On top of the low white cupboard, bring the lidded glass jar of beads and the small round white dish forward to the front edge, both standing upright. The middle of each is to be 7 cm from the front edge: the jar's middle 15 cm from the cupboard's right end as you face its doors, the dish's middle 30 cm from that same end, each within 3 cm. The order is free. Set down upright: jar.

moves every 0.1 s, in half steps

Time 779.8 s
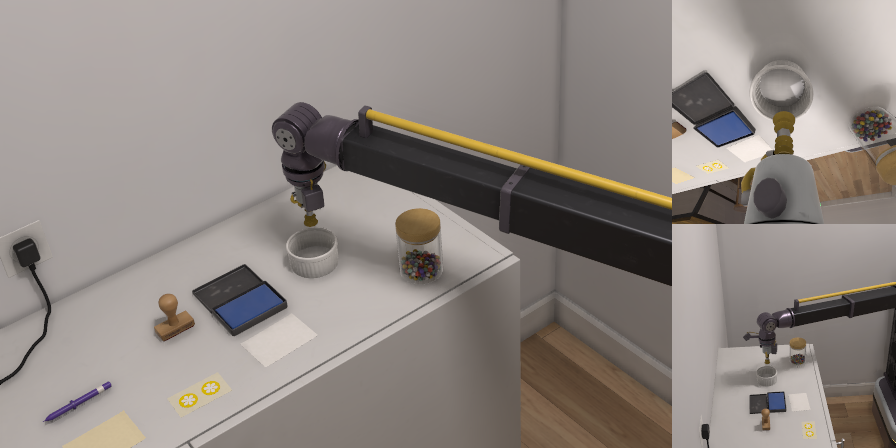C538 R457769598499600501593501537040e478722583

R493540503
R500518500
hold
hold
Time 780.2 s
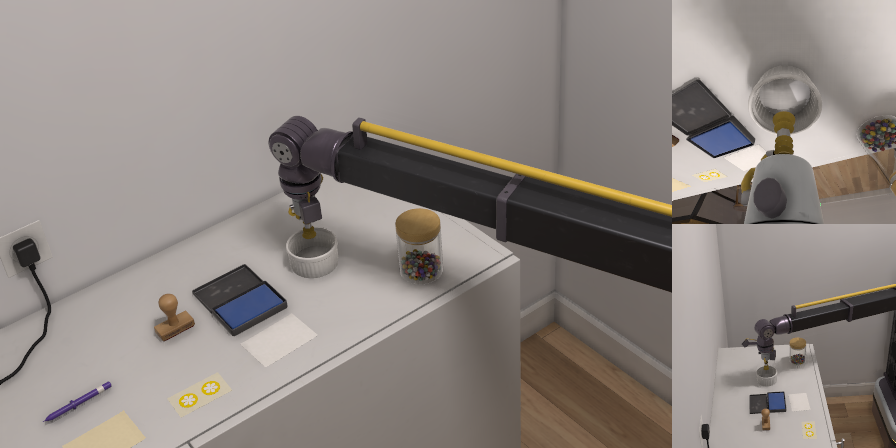C538 R456774598500600500593500537040e477727584

R500500500
hold
R500506500500500500460
R500516500
R500532498
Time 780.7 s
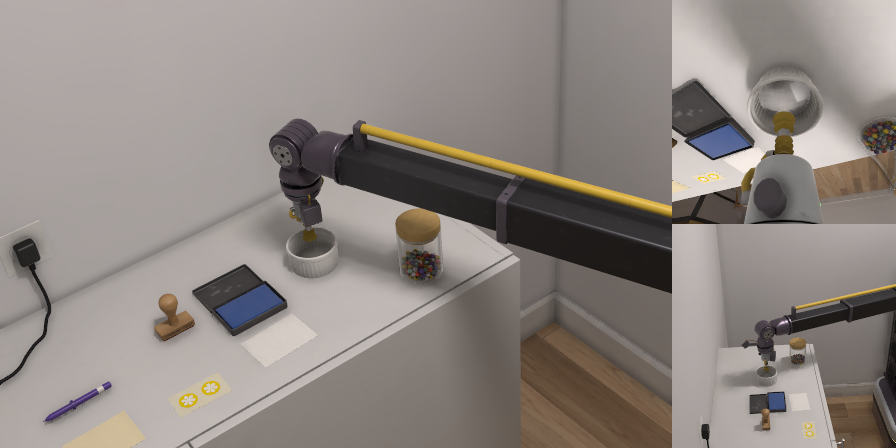C538 R456776598500600500593500537000e477728584

R500550498
R501556496
R500552498
R500538498
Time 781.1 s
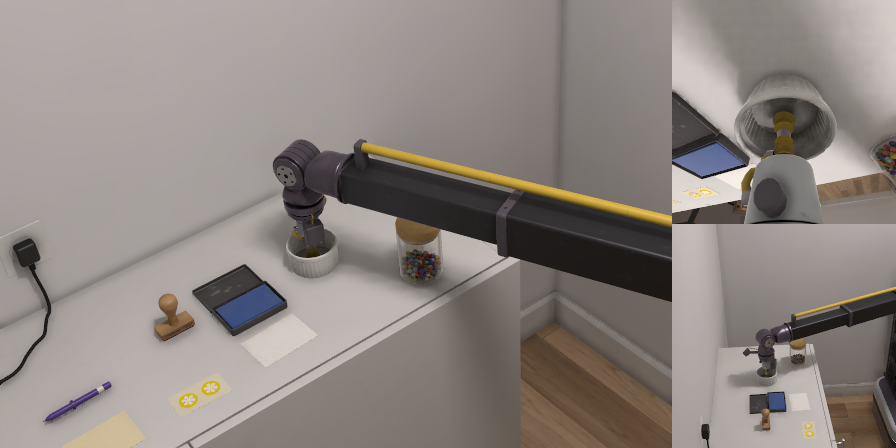C538 R456786597500600500593500537000e477737584

R500524500
R500514500
hold
R500500500
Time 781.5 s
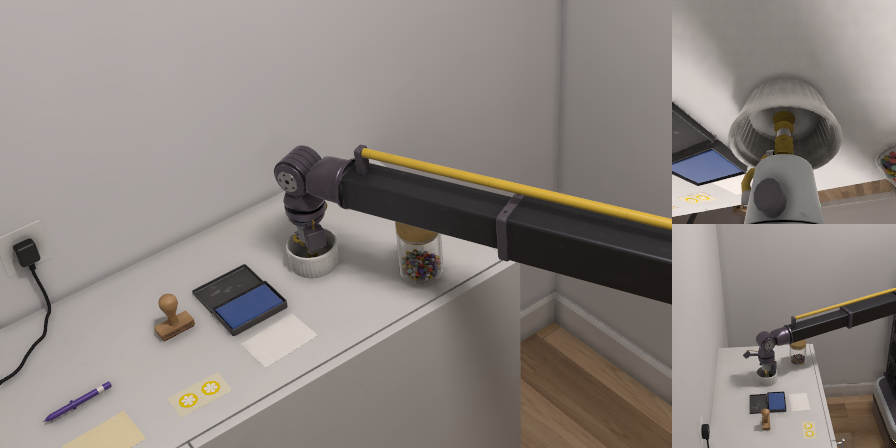C538 R456788597500600500593500537000e477739584

R500494500
R500482500
R500466500
R500462500
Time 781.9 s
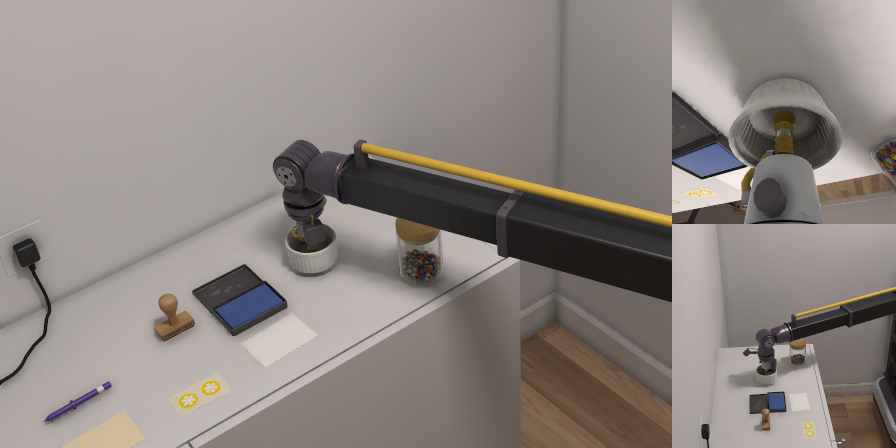C538 R456785597500600500593500537000e477737584

R500468500
R500480500
hold
hold
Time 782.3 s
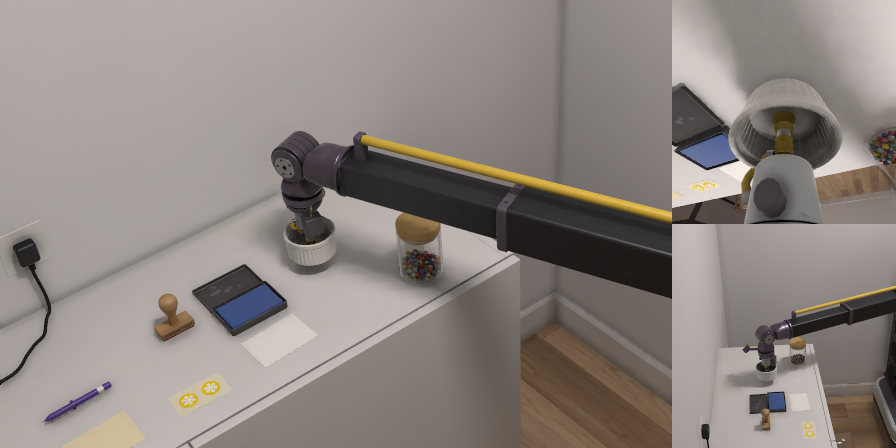C538 R456781597500600500593500537000e477733584

hold
R503498492
R507498485
R516498470
R523498455
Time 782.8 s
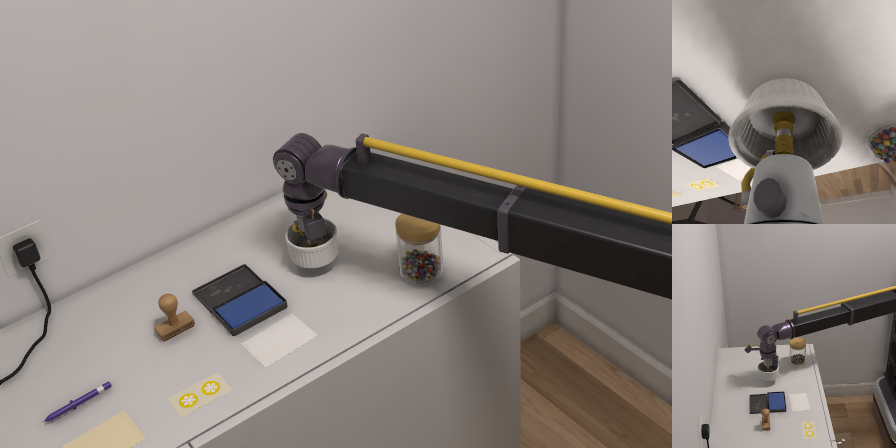C538 R458781595500600500593500537000e479733581

R530498434
R537498421
R541500410
R546500405
